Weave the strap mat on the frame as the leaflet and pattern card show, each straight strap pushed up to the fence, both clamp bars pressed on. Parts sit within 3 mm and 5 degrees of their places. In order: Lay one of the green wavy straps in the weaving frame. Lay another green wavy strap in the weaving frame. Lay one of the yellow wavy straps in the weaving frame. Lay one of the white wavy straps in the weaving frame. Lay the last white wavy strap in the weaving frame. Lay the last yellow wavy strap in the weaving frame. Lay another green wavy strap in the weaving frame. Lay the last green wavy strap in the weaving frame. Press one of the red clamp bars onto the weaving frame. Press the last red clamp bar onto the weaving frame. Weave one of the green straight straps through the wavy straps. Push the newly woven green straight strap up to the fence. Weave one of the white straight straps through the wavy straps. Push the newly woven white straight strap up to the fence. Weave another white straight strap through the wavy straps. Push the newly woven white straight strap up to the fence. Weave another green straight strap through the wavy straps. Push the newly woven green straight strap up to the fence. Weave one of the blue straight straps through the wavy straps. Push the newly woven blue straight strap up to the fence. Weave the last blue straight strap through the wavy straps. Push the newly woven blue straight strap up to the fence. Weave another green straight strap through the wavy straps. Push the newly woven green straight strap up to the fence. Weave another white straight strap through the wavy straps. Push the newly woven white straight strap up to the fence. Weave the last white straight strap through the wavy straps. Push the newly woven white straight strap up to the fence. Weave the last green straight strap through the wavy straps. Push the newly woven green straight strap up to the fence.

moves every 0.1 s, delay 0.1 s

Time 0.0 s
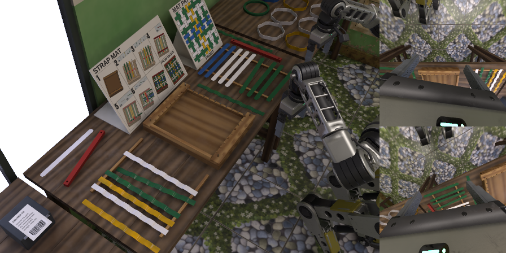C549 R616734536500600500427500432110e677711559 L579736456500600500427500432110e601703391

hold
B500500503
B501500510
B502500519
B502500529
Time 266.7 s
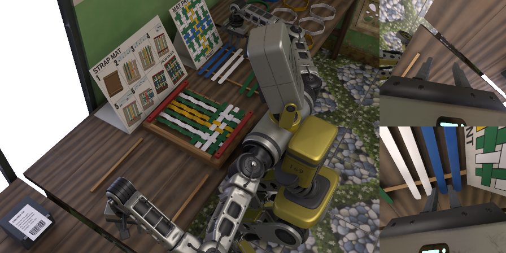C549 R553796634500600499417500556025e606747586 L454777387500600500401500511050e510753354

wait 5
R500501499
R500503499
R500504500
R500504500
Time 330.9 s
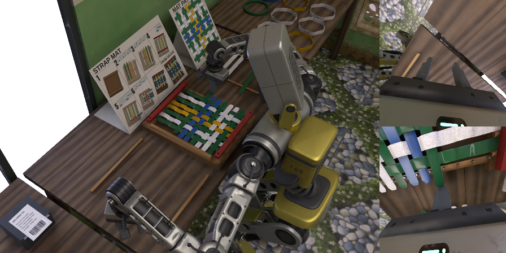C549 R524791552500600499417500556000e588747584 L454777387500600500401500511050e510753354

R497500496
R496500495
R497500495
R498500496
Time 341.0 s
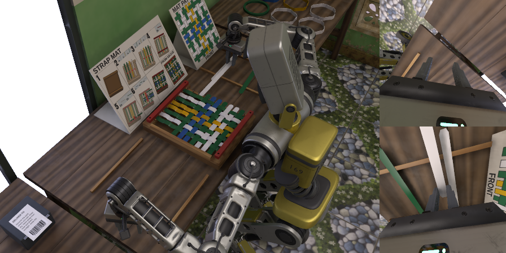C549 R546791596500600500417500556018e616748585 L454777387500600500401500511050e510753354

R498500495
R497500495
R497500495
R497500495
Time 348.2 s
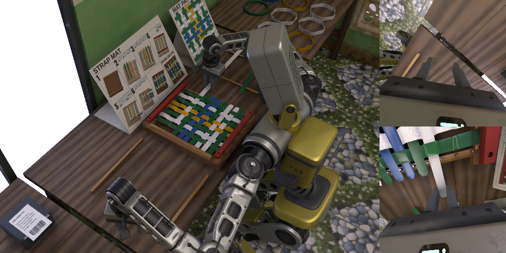C549 R521791559500600500417500556018e588747584 L454777387500600500401500511050e510753354

R497500495
R497500495
R497500496
R497500496
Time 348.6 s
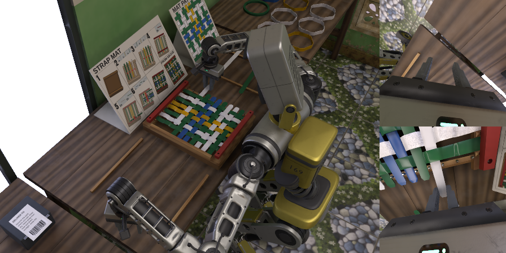C549 R519791557500600500417500556018e586747583 L454777387500600500401500511050e510753354

R497500495
R497500495
R497500495
R497500496
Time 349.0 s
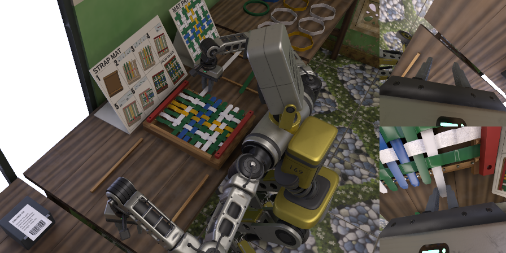C549 R518791555500600500417500556018e584747583 L454777387500600500401500511050e510753354

R497500496
R498500496
R499500498
hold
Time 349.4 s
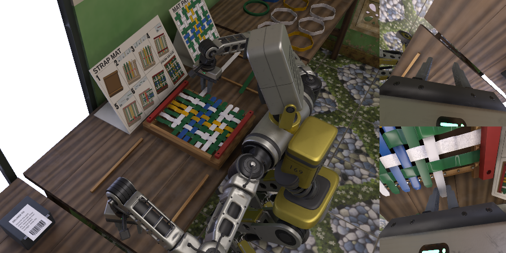C549 R517791553500600500417500556018e582747582 L454777387500600500401500511050e510753354

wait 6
R500500500500500500514
R500500500500500500506
R501500501
R504500507
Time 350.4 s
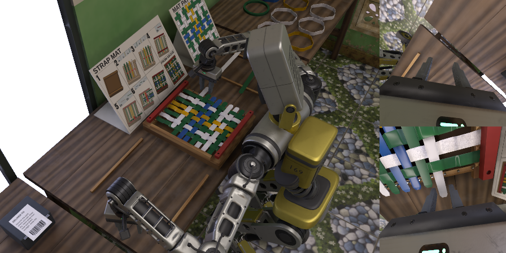C549 R517791553500600500417500556024e582747582 L454777387500600500401500511050e510753354

R508500513
R510500516
R510501515
R507501510
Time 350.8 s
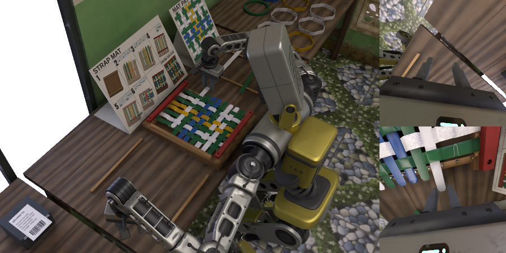C549 R520791558500600500417500556024e586747583 L454777387500600500401500511050e510753354

hold
hold
hold
R500500500500500500476
hold
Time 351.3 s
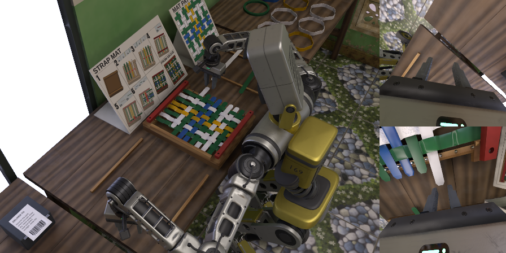C549 R521791560500600500417500556024e589747584 L454777387500600500401500511050e510753354

hold
hold
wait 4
R499500499
R498500497
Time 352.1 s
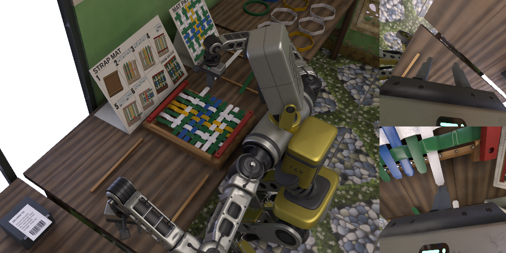C549 R521791560500600500417500556000e589747584 L454777387500600500401500511050e510753354

R498500496
R497501496
R497501495
R497501495
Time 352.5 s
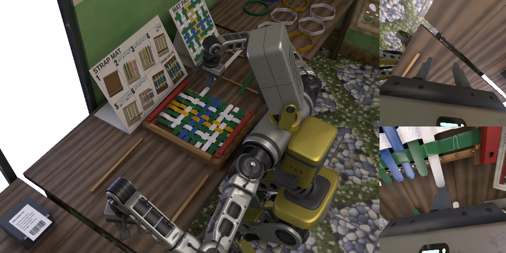C549 R520791559500600500417500556000e587747584 L454777387500600500401500511050e510753354

R497500495
R497500495
R497500495
R497500495
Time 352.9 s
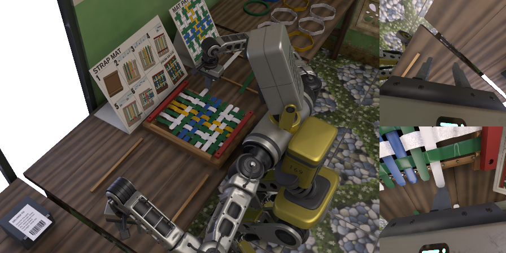C549 R519791557500600500417500556000e586748583 L454777387500600500401500511050e510753354

R496500495
R496500496
R497500496
R497500496
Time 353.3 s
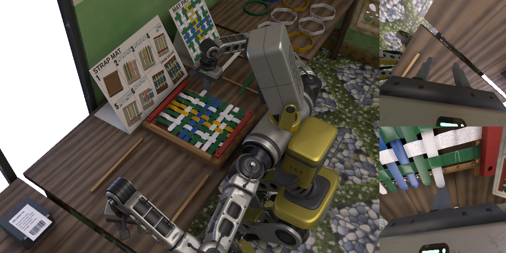C549 R518791554500600500417500556000e583747582 L454777387500600500401500511050e510753354

R497500495
R497500496
R499499498
R500499499
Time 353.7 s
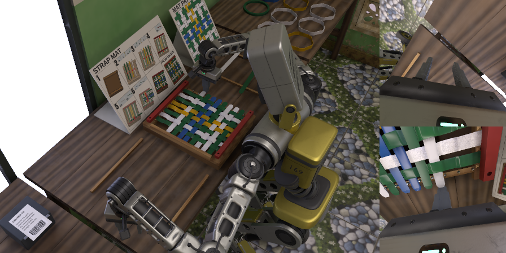C549 R516791553500600500417500555000e582747582 L454777387500600500401500511050e510753354

R500500499
R499500499
R499500499
R499500499
